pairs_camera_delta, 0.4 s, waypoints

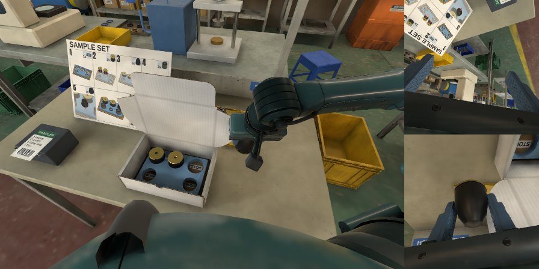R 116 15 487, 1 32 95, -100 -2 1, 47. L -410 -204 302, -35 12 93, -84 41 -37, 110. Base. Head -17 49. Camera 548, 0 -66 -75

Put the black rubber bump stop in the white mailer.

R: position x=-83 y=+23 z=+13 rotation rx=-0.3 ry=+5.3 rz=+6.4 grip=-11 | L: position x=+0 y=+0 z=+0 | base forward=+0 left=+0 turn_left=+0.0
